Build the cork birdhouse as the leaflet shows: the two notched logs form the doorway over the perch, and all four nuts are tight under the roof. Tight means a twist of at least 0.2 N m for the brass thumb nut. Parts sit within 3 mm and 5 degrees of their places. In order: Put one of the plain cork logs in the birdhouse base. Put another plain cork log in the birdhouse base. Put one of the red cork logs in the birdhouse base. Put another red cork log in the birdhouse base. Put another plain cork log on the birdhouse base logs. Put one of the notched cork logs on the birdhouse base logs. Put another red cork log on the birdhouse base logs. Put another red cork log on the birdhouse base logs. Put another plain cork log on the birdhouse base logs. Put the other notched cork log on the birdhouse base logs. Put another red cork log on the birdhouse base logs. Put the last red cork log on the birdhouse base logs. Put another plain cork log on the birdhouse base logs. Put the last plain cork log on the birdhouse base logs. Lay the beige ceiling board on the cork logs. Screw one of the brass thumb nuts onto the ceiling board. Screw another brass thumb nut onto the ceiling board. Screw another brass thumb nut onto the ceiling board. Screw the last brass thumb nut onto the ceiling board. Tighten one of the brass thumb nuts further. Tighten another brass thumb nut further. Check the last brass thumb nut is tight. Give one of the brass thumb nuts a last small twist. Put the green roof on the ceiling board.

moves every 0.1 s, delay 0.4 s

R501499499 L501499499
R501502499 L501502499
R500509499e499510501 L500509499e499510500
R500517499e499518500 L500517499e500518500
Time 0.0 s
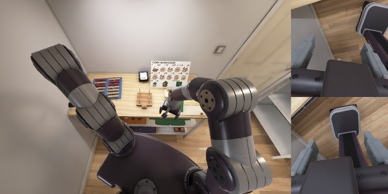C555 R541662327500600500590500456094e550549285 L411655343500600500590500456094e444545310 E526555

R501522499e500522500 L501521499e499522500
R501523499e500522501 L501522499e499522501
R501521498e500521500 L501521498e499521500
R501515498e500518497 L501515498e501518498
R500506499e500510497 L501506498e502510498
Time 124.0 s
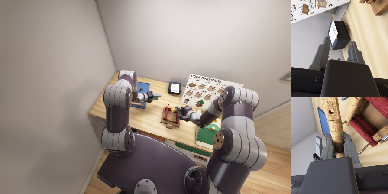C555 R565680351463561570512578438021e584576301 L531686385585541533458591495038e480596346 E526555

R517499504492517499500 L470504528499483508500
R515498501492517500500 L470503525498482508500
R512499500492517500500 L469502522497482508500
R511499499493517501500 L469500520497482507500
R508499498493516502500 L468500517496482506500
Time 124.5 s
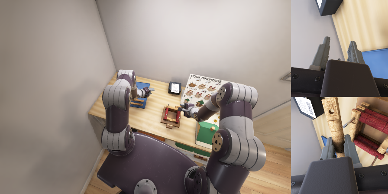C555 R576681355487573567494566426021e579572301 L517690403563552557448583481038e478595346 E526555

R505500497493516503500 L468502513496482505500
R500500495492516504500 L468502511495482504500
R494499494491513504500 L468502509494482504500
R482498493488505504500 L469502505493482503500
R472498491485498503500 L471502502492483502500
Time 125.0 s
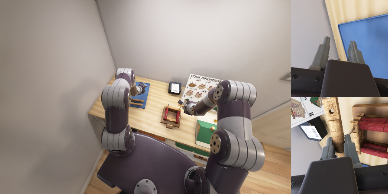C555 R581681356504582556468555423021e574568300 L500692415536562569448575459038e477592346 E526555

R468498489484494502500 L474502499491483501500
R467499486483493502500 L477503497490484500500
R468499483483492501500 L481503493488488500500
R470500481484491501500 L484503488485492500500
R472504479484491501500 L488500484482495500500
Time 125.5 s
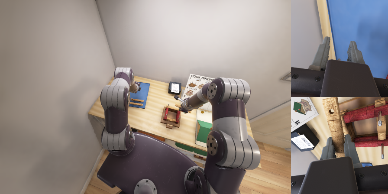C555 R571681352504594533457531416021e565564301 L482694419508574567465565432038e476591346 E526555

R475508479485492500500 L489497482481497500500
R485511486490495500500e492507504 L489495481482498500500e495489507
R495513494e497512508 L489493480482498500500e495490507
R500514498e500507504 L491490478481497500500e495491505
R502512498e500510507 L492487477481497500500e498495502
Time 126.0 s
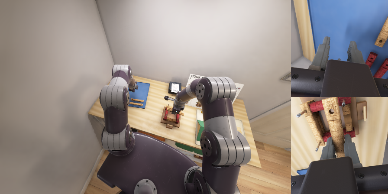C555 R555682342500600503470503405021e556566303 L474695412500590543476542413038e474586347 E526555

R502507498e501505503 L492484474481498500500e495492501
Re500502502 L492481475483498499500e497494501
L495488484489498499500
L499495494
R500500499
